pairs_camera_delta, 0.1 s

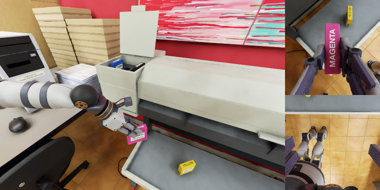R 331 5 97, 0 83 56, 89 25 -37, 120. L -33 137 448, 54 58 61, 32 53 -79, 25. Camera 711, 0 -83 -56

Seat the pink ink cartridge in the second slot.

R: position x=+0 y=+0 z=+0 rotation rx=+0.1 ry=+0.1 rz=+0.0 | L: position x=-14 y=-39 z=-12 rotation rx=+0.0 ry=-3.9 rz=-2.6 grip=-25
